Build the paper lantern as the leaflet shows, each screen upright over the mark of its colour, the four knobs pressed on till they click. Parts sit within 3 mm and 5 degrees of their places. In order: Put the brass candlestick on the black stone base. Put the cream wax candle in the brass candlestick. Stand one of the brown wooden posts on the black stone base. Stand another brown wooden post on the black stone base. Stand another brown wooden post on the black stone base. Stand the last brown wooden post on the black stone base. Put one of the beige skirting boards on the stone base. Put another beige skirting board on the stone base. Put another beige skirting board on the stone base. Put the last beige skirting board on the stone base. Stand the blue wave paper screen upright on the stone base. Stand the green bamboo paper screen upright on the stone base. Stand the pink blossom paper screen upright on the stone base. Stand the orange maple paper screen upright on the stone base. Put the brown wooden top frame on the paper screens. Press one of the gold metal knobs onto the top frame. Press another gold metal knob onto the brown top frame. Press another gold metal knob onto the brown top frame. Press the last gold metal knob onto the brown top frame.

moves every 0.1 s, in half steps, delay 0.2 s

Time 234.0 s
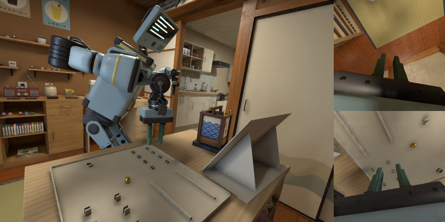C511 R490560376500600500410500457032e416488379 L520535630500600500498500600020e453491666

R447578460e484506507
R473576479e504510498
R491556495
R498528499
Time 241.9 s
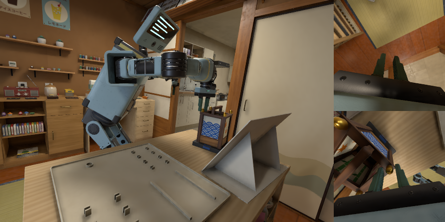C511 R555539459500600500407500462029e505487401 L520535630500600500498500600020e453491666

hold
R498478499
R490456494
R459442479
R426442464499500502500
R411440457
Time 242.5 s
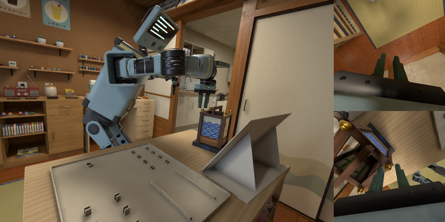C511 R553533458500600500407500462029e505485400 L520535630500600500498500600020e453491666

R411444457e436480451
R429456466
R452470478
R474486489
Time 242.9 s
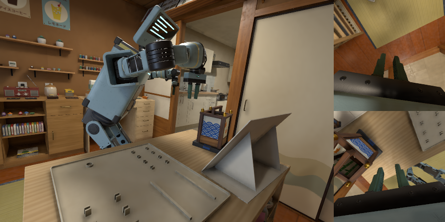C511 R535520450501600500407501462029e492481390 L520534630500600500498500600020e453491666

hold
hold
hold
R500500500
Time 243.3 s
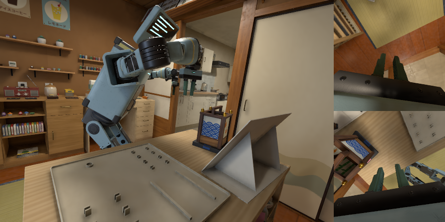C511 R530518448500600500407500462029e487481387 L520535630500600500498500600020e453491666

hold
hold
hold
hold
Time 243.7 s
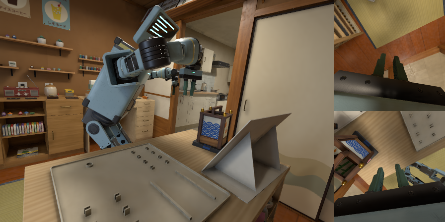C511 R530517448500600500408500462029e487480387 L520535630500600500498500600020e453491666

hold
hold
hold
hold
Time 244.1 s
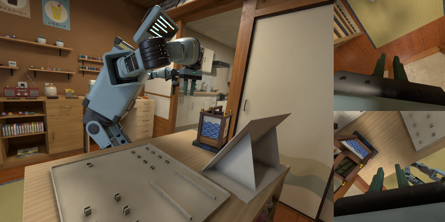C511 R530517448500600500407500462029e487480387 L520535630500600500498500600020e453491666

done
